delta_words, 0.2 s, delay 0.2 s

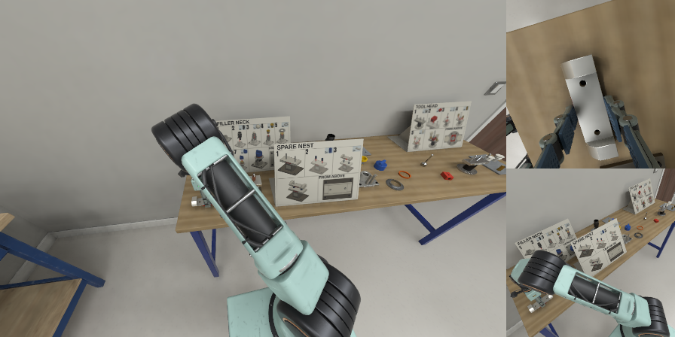R -221 670 499, 0 100 0, -13 0 99, 44. Base. Head -12 43. Camera 696, 0 68 73, 100 0 0

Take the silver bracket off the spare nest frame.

R down 3 close 12 B500500500
